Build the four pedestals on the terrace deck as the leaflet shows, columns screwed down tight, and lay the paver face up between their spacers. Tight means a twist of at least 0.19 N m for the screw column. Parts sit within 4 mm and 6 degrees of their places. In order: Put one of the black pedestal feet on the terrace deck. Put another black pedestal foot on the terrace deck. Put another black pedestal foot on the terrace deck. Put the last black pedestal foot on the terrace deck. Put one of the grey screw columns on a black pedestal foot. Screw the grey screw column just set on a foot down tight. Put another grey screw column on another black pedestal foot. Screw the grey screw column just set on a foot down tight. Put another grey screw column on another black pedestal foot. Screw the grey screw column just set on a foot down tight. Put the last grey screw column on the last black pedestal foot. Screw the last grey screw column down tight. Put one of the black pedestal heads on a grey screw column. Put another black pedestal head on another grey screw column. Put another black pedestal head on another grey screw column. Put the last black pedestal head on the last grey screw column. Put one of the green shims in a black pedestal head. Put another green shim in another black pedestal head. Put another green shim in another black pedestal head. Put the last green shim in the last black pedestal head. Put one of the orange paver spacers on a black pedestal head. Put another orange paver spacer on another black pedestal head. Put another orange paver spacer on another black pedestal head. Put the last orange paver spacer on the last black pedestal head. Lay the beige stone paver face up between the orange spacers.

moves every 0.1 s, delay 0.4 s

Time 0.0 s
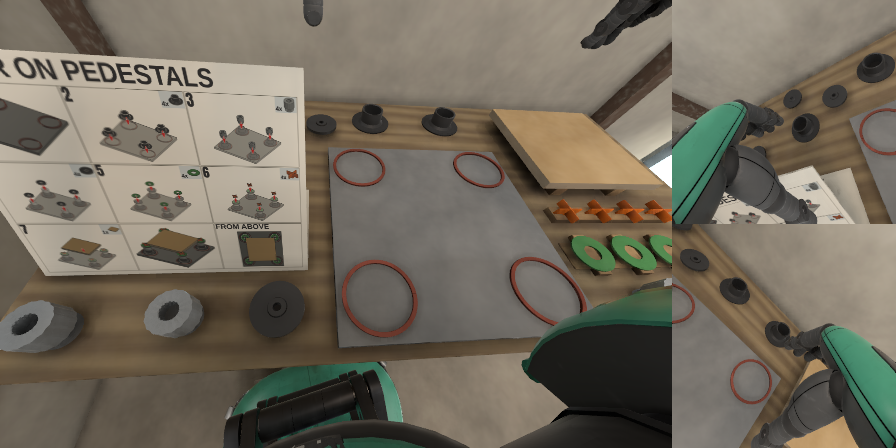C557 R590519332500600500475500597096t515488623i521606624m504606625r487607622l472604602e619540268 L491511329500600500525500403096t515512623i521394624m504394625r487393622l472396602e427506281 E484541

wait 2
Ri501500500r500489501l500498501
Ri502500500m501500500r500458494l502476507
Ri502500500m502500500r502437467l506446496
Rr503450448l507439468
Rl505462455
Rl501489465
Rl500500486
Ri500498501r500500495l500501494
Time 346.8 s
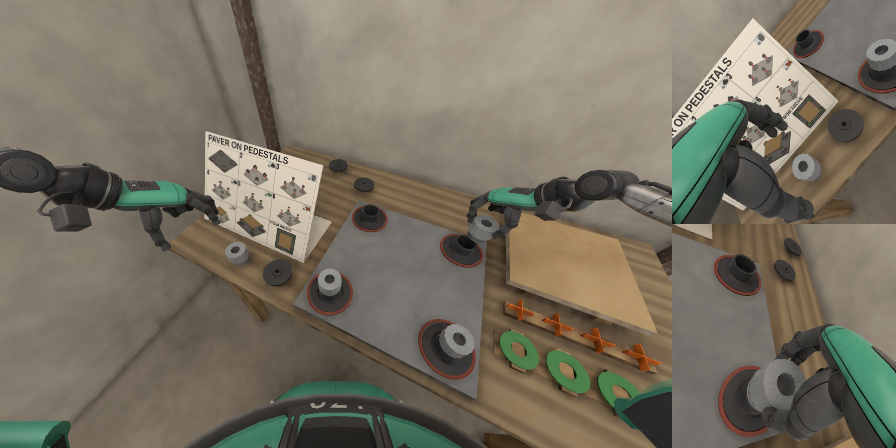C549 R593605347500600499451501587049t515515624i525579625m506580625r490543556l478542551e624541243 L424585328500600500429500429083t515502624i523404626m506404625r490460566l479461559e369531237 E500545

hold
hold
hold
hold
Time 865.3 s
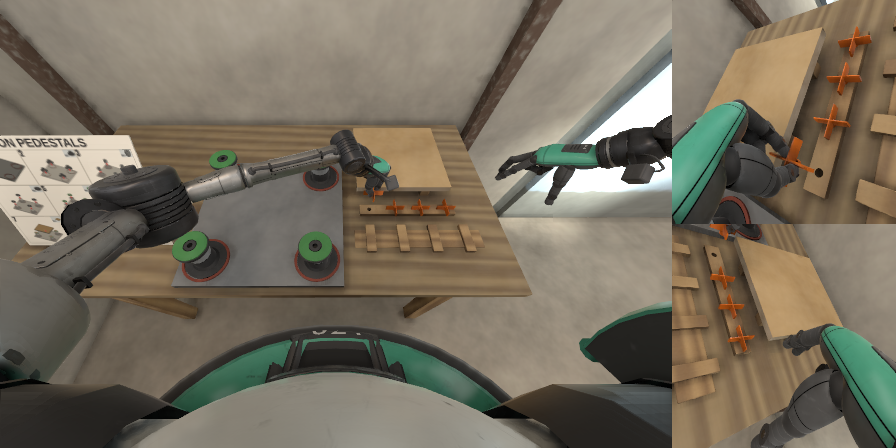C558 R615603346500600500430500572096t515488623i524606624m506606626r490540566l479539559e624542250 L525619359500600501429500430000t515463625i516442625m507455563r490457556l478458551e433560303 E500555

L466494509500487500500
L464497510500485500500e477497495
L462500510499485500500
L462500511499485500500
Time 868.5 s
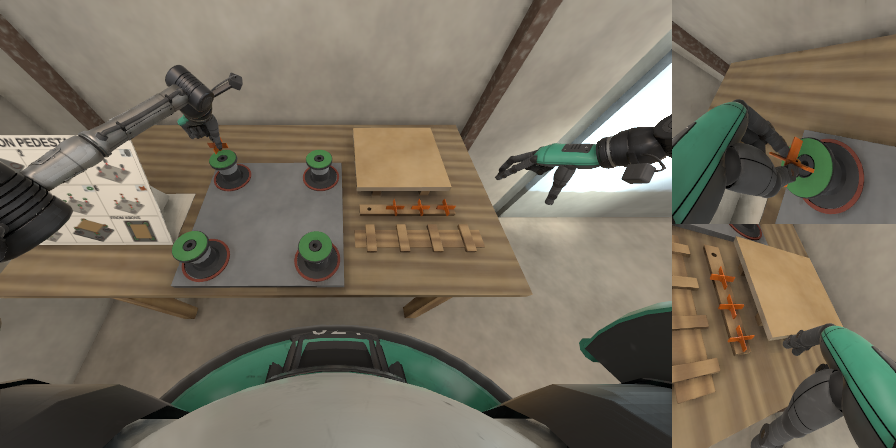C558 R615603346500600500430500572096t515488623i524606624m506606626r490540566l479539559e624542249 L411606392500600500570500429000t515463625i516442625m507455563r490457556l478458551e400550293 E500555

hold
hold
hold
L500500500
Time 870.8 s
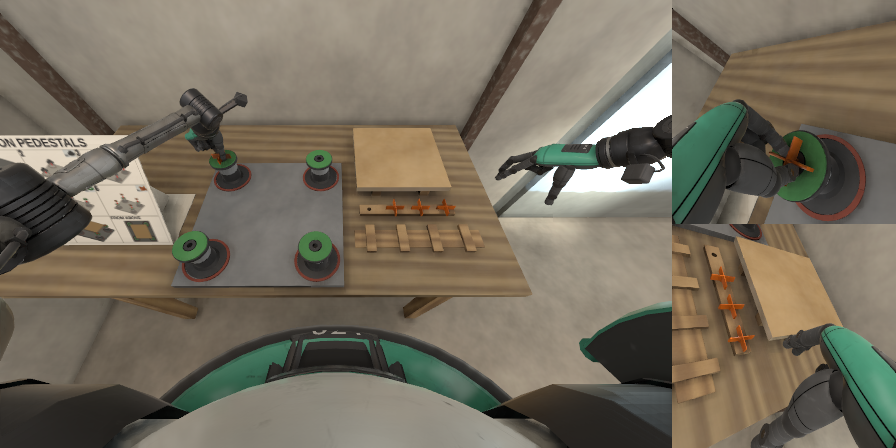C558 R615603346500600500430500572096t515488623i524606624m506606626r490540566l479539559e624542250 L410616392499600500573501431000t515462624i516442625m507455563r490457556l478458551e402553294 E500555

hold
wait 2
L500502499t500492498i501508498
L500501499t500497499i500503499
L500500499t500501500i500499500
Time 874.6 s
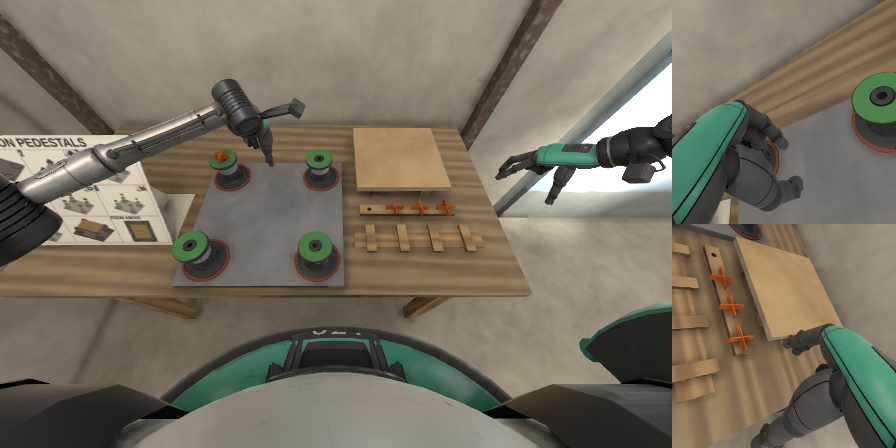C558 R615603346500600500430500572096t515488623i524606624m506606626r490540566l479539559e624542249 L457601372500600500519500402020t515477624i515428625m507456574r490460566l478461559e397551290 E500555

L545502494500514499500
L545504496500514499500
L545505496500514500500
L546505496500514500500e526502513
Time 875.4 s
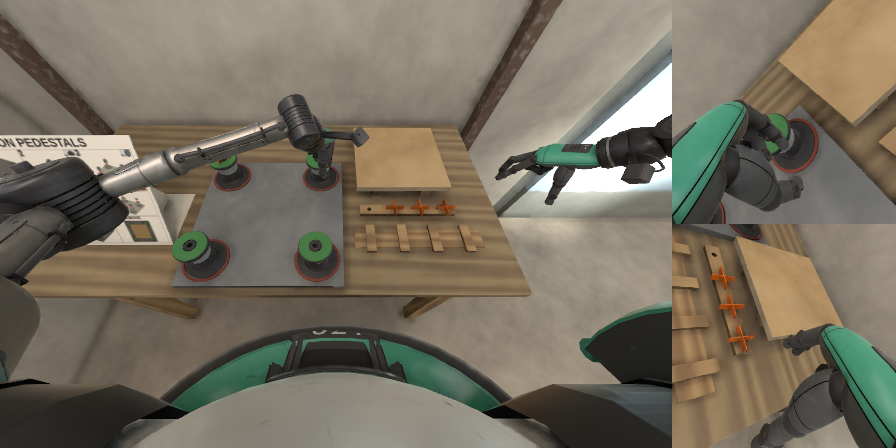C558 R615603346500600500430500572096t515488623i524606624m506606626r490540566l479539559e624542249 L495603363499600500476500403020t515478624i515428625m507456574r490460566l478461559e412555299 E500555

L545504495501514500500e532499507
L544504495501514499500
L545503495500514499500
L544505496500513500500
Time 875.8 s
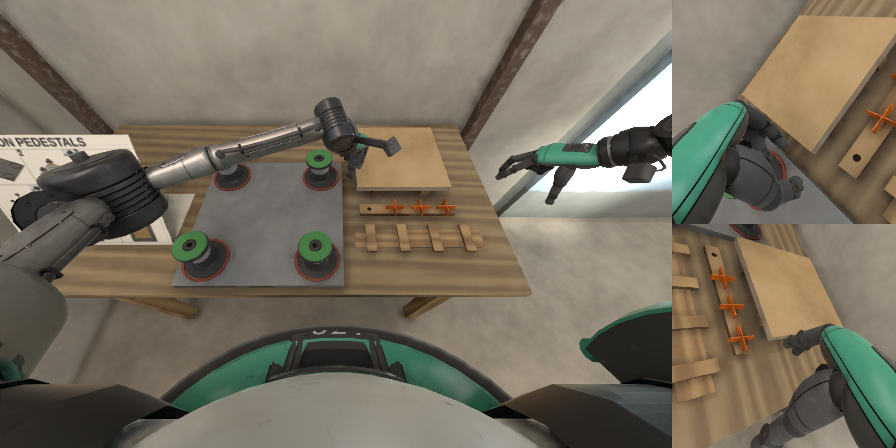C558 R615603346500600500430500572096t515488623i524606624m506606626r490540566l479539559e624541249 L515605361500600499456499410020t515478624i515428625m507456574r490460566l478461559e424556303 E500555

L538509498501511500500
L530516499501509499500
L518526499500506499500e519506496
L508534499500503499500
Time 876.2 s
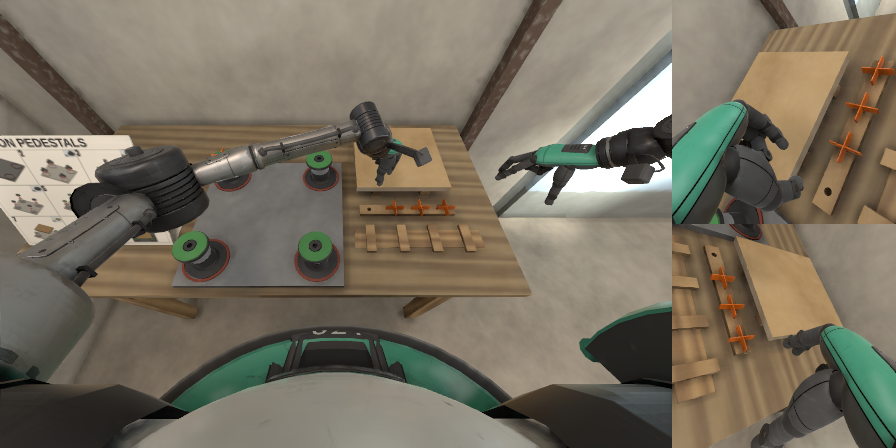C558 R615603346500600500430500572096t515488623i524606624m506606626r490540566l479539559e624542250 L534607359499600499438499421020t515478624i515428625m507456574r490460566l478461559e439556306 E500555

L502535500
L500532499
L499527499
L499522499
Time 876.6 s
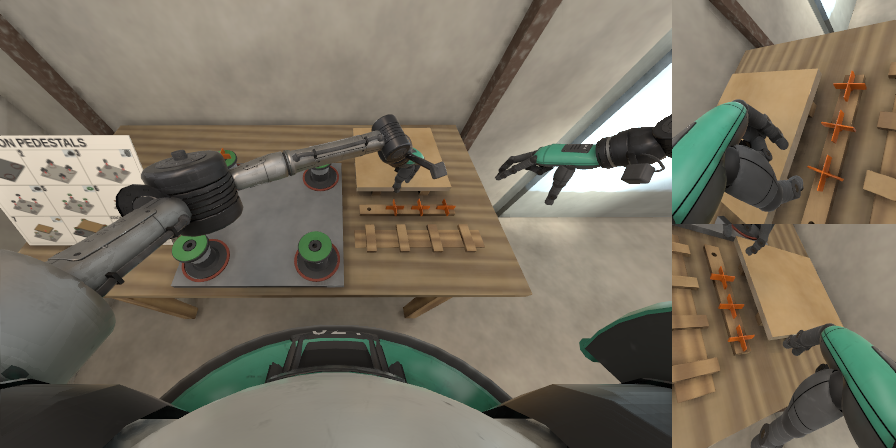C558 R615603346500600500430500572096t515488623i524606624m506606626r490540566l479539559e624542250 L545616359499600500429499429020t515477624i515428625m507456574r490460566l478461559e451557305 E500555

L500515500
L500510500
hold
hold
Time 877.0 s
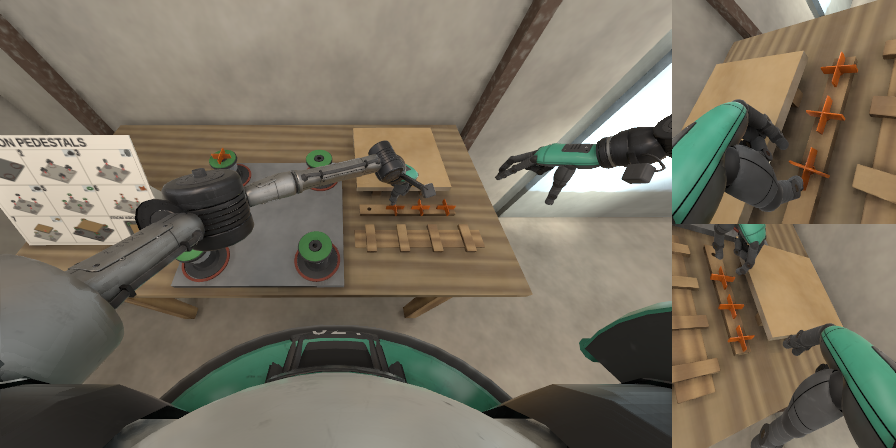C558 R615603346500600500430500572096t515488623i524606624m506606626r490540566l479539559e624542249 L545629358500600500429500429020t515477624i515428625m507456574r490460566l478461559e455562302 E500555

hold
L500501500
L500502499
L500504499
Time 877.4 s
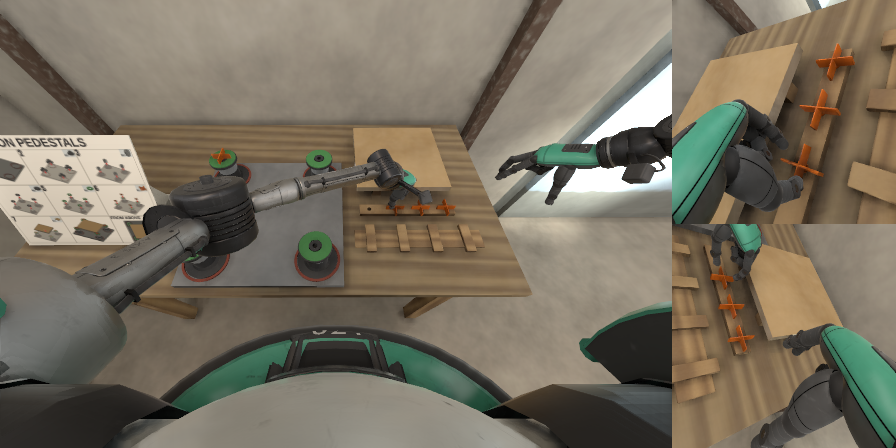C558 R615603346500600500430500572096t515488623i524606624m506606626r490540566l479539559e624542249 L545633358500600500429500429020t515477624i515428625m507456574r490460566l478461559e456564300 E500555

L499506500
L500508500
L500508499
L500508499
L500507500
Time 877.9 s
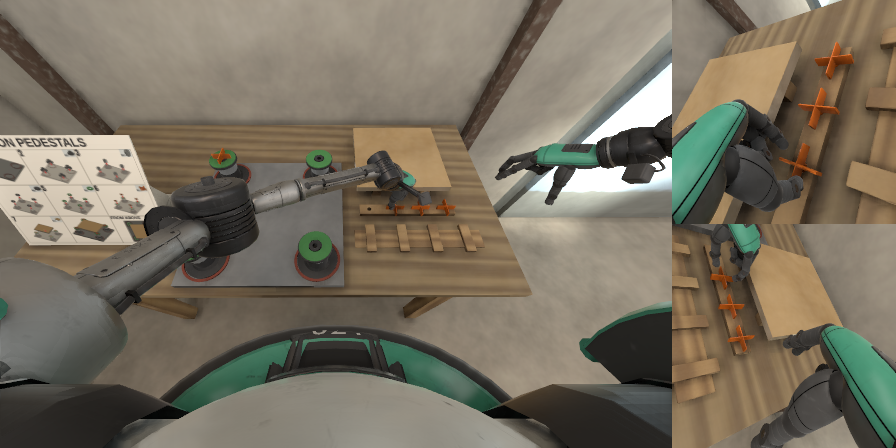C558 R615603346500600500430500572096t515488623i524606624m506606626r490540566l479539559e624542249 L545634358500600500429500429020t515477624i515428625m507456574r490460566l478461559e457564300 E500555

L500504500
L500503500
hold
L500500500
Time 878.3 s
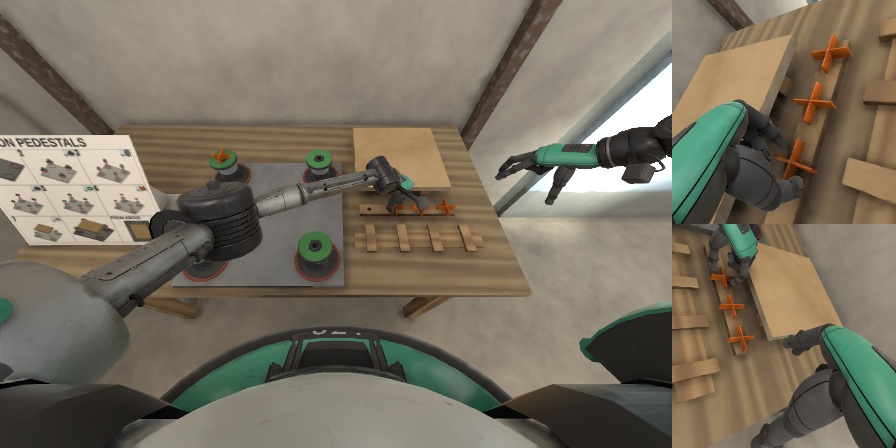C558 R615603346500600500430500572096t515488623i524606624m506606626r490540566l479539559e624542249 L545638358500600500429500429020t515477624i515428625m507456574r490460566l478461559e458566299 E500555

hold
hold
Lt500496500i500505500
hold
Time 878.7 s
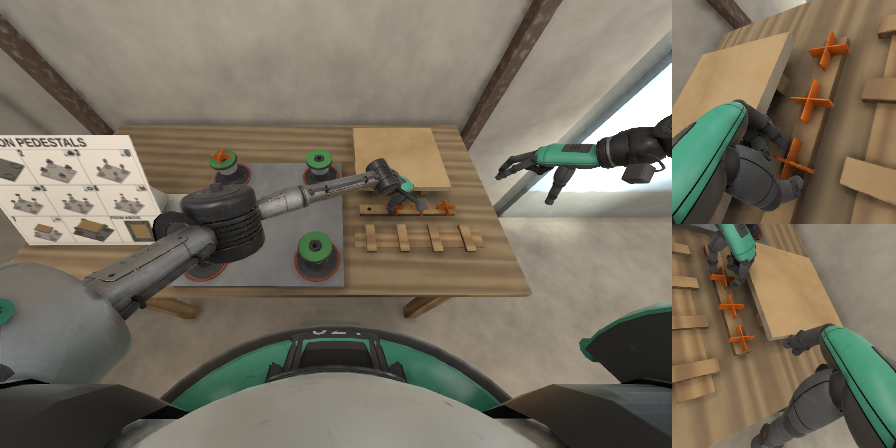C558 R615603346500600500430500572096t515488623i524606624m506606626r490540566l479539559e624542249 L545639358500600500429500429020t515477624i515428625m507456574r490460566l478461559e459566298 E500555

Lt500496500i500505500
Lt500496500i500505500
Li500505500
Lt500497500i500505500
Lt500496500i500505500
Li500505500
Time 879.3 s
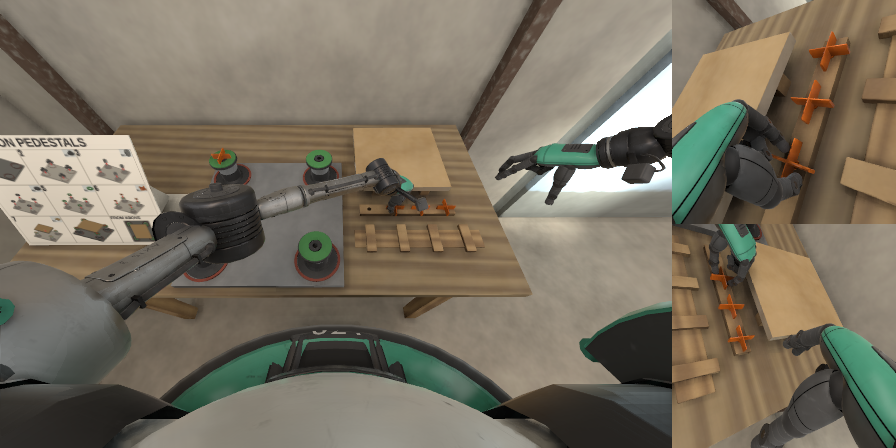C558 R615603346500600500430500572096t515488623i524606624m506606626r490540566l479539559e624542249 L545639358500600500429500429014t515474624i515433625m507456574r490460566l478461559e459566298 E500555

Lt500496500i501506500
Lt500496500i501506500
Lt500496500i501506500
Lt500497499i500504498
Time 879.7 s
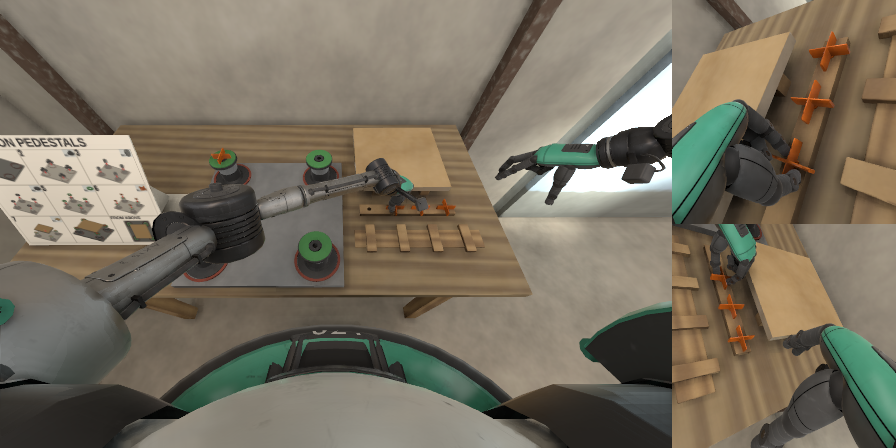C558 R615603346500600500430500572096t515488623i524606624m506606626r490540566l479539559e624542249 L545639358500600500429500429007t515470624i515439626m507456574r490460566l478461559e459566298 E500555

Lt501493498i501508497m500500498r500500498l501500498
Lt501489496i502512495m500500497r500500497
Li502511496m500500497l501500497
Lt501488497i502512496m500500497r500500497
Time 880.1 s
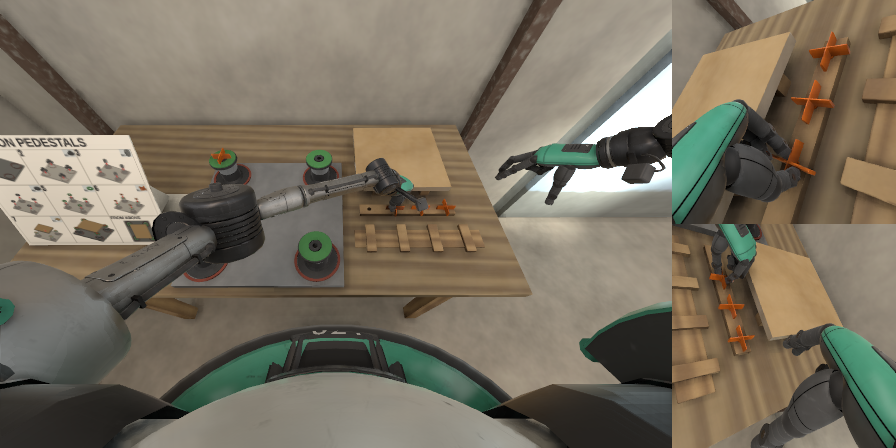C558 R615603346500600500430500572096t515488623i524606624m506606626r490540566l479539559e624542249 L545639358500600500429500429002t515467625i516443627m507456574r490460566l478461559e459566299 E500555

Lt501489497m500500497r500500497l500500498
Lm500500497r500500497l500500498
Lm500500497r500500497l500500498
hold
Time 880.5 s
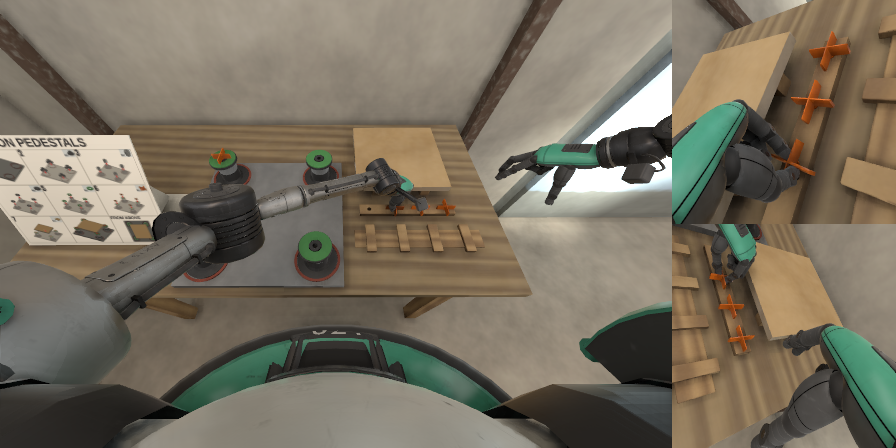C558 R615603346500600500430500572096t515488623i524606624m506606626r490540566l479539559e624542249 L545639358500600500429500429001t515466624i516444626m507456571r490460563l479461557e459566298 E500555

Lm500500497r500499497l500499498
hold
hold
L500499500m500499498r499499499l500499499
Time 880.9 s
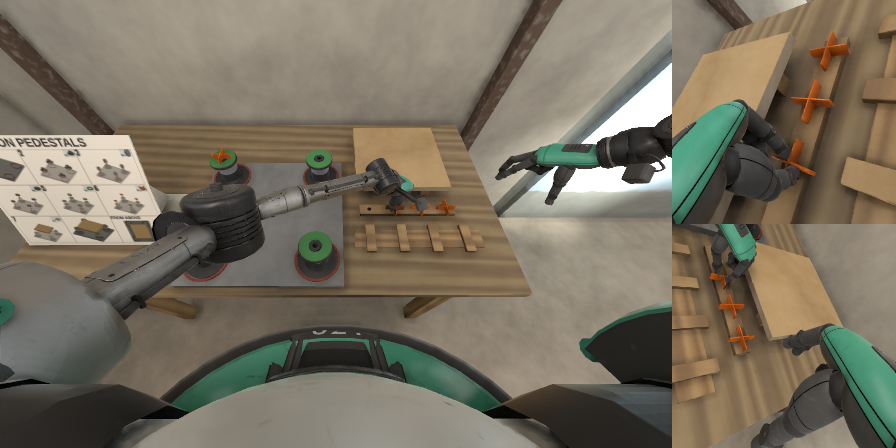C558 R615603346500600500430500572096t515488623i524606624m506606626r490540566l479539559e624542249 L545639358500600500429500429001t515466624i516444626m507456567r490460559l479460554e459566298 E500555

hold
L500498500
L500496500r500499499l500499499
L500495500
L499495500
